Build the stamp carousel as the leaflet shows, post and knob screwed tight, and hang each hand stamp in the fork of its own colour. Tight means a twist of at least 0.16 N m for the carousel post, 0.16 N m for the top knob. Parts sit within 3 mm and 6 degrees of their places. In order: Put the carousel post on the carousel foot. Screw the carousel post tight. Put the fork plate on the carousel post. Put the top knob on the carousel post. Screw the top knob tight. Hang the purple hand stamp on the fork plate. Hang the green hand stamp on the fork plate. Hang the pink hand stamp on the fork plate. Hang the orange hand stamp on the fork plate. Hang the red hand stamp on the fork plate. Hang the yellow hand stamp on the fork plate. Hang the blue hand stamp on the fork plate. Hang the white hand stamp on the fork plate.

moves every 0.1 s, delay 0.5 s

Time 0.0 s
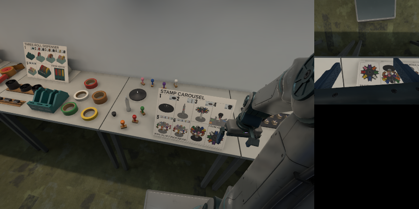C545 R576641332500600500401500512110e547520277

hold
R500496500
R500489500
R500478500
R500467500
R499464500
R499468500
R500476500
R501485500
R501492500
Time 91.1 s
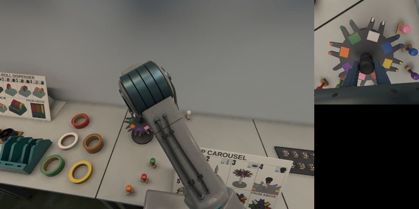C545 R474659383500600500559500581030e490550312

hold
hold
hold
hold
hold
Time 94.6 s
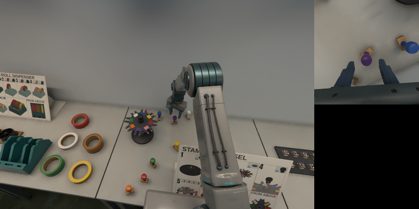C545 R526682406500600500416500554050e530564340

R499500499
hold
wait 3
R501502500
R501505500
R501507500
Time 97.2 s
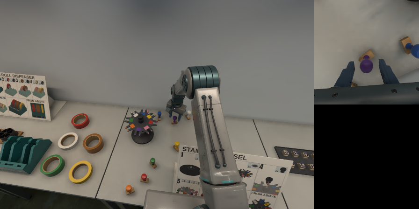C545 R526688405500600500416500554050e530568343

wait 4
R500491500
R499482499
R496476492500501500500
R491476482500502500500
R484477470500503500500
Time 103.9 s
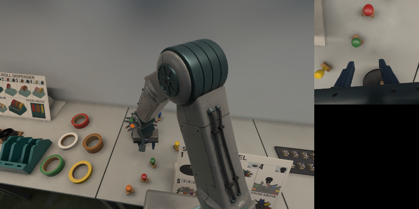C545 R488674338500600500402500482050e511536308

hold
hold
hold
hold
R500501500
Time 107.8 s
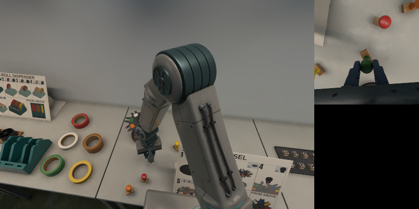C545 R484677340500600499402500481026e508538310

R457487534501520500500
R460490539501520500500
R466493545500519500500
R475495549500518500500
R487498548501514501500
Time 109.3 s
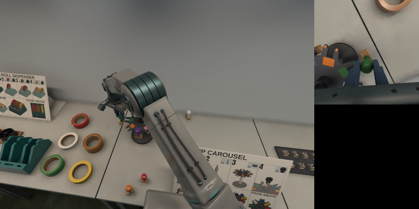C545 R445663388500600500414500551026e488563323

R518501496
R516502497500500499500
R514503498
R509504498
R505505499
R502505500
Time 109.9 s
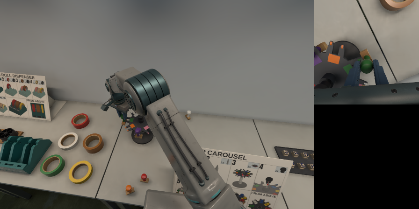C545 R451663387499600500414499551026e491559322

R501504500
hold
hold
hold
hold
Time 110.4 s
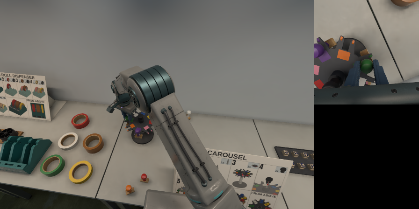C545 R456666386500600500414500551026e493558322

R500500500500500500515
hold
hold
hold
hold
hold
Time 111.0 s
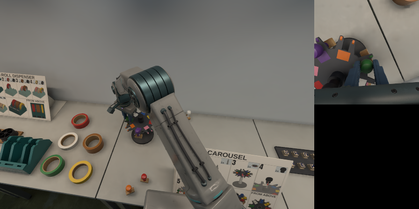C545 R456666386500600500414500551026e493558322

R500491499
R500482500
R502478503
R506481509500499500509
R513489521500498500500
R518498532500498500500
R523505541499497500500
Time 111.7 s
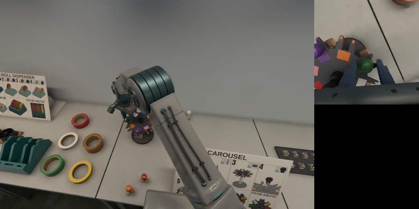C545 R456664386500600500414500551041e494556321

R524508545499497500500
R526512544500497501500
R526518540501497501500
R525528531500497500500
R523536521500497500500
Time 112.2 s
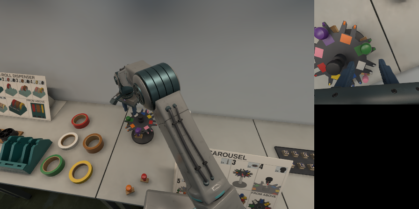C545 R463658398500600500412500548050e498560327

R517538512
R511534506501498500500
R506525503
R502515501
R501506500
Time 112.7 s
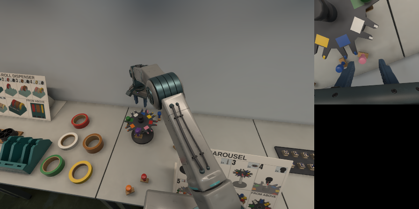C545 R476670416500600499410500543050e504577340

hold
R500500500
hold
hold
R500502500
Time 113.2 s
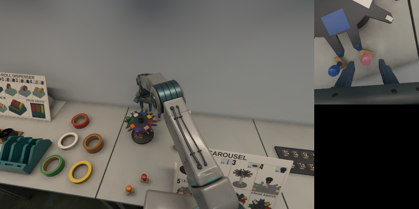C545 R479682418500600500409500541050e505584344

R500505500
R500506500
R501505500
R501505500
R501506500
R500506500
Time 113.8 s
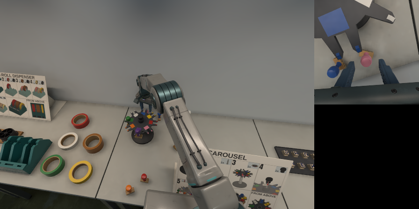C545 R479683418500600500409500541050e505585344

R500506500
R500506500
R500506500
R500504500
hold
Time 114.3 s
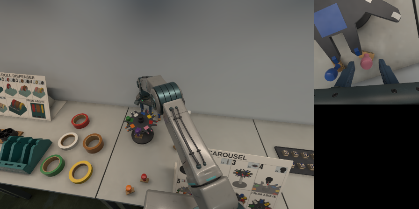C545 R479686418500600500409500541050e505586344

hold
hold
R500500500500500500460
R500500500500500500460
R500500500500500500468
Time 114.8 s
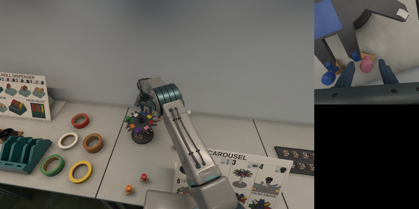C545 R479688418500600500409500541050e505588345

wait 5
R500490500
R502479498500498500500
R509467494500491500500
R518462488500484500500
R529462482500475500500
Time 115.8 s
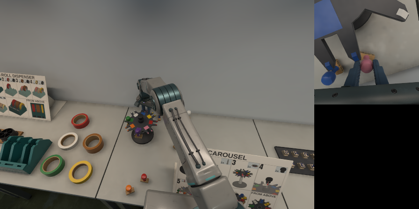C545 R479688418500600500409500541025e505588345

R537467475499469500500
R540474469499465500500e537453483
R539481463499464500500
R533487456500465500500
R524492450500467500500
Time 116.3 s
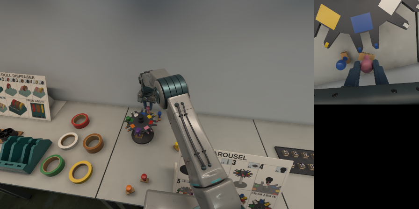C545 R486673414500600500402500520025e511571340

R513496446499469499500
R503498445499470499500
R491499446499472500500
R482499448500475500500
R475500456500482500500
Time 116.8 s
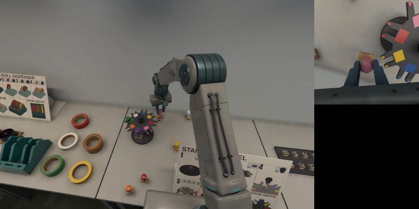C545 R504664393499600501409500458025e527549329

R472500465499489500500
R477501478499495500500
R485501487
R493500494
R498500498500500500500
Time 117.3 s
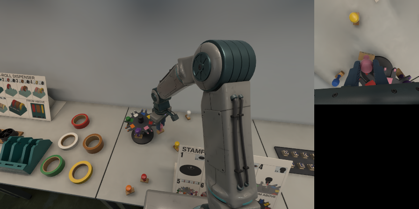C545 R498663366500600501438500422025e528538316

hold
hold
R496500506
R492500511500499501500
R490500514
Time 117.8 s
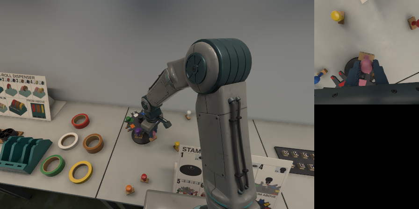C545 R491664359500600500442500419025e524537314

R490500515
R491501513
R493504510
R495505507
R497505504
R498504502
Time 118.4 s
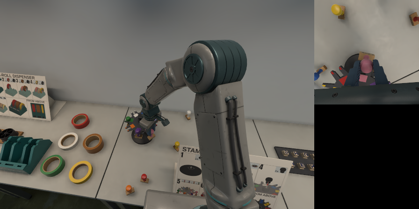C545 R488664364499600500442499418025e523539317

R499503501
hold
hold
hold
R500500500500500500515
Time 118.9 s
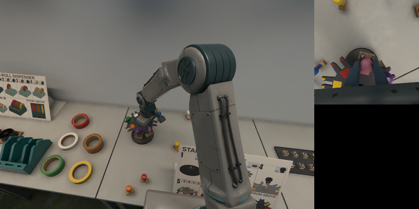C545 R485666368499600500442499418025e522542320

hold
hold
hold
hold
hold
R500490499
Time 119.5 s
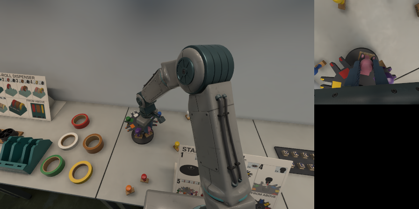C545 R485666368499600500442499418041e521543321

R500481498
R499477493501498500500
R497482485500495499509
R491492471500490499500
R486503457500486500500
R484511449500483500500
R485514448500482500500
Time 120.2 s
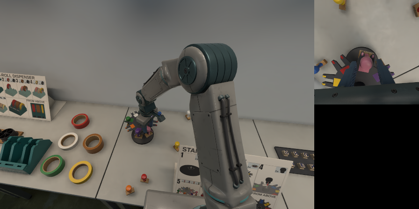C545 R485661367499600500442500418040e523539317

R485518449499482500500
R485520449499482500500
R485521449500482500500
R485520448500483500500
R485519448500483500500
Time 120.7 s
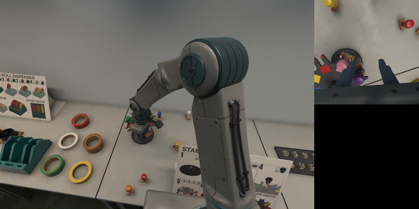C545 R479661348500600501463501407049e519534309

R484518449500484500500
R486519455499487500500
R489520463499491500500
R494517478500495500500
R497513489500497500500
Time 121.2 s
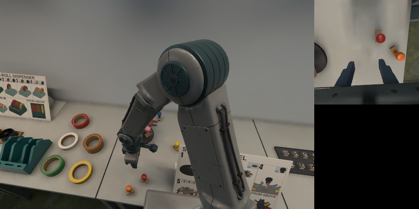C545 R471671321500600500494500400049e507535304

R499507497
hold
hold
hold
R500501500
